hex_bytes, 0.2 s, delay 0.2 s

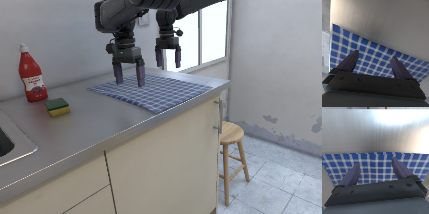R 21 219 1048, 0 100 0, 83 0 -56, 90. L -126 219 792, 0 100 -1, -83 1 55, 93. Base. Camera 1203, -2 38 93, 100 7 0

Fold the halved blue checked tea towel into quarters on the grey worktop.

7AD81A8367FA7FE8BC0007F88FE83E80980B8BA033800800800
